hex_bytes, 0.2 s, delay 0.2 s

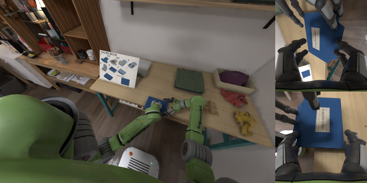R 226 698 366, -64 74 23, 33 -1 95, 125, tips 18 -69 147, 18 72 146, -18 71 147, -18 -71 147. L 141 663 343, 24 79 57, -30 62 -73, 80, tips 18 48 147, 18 -48 147, -18 -48 147, -18 47 146. Base. Camera 736, 0 79 61, 100 0 0

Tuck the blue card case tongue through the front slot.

8008008008008008000408007F380380080080080081080C8008008008038248478008008005DB80080080080080080080080080080080D808800800800
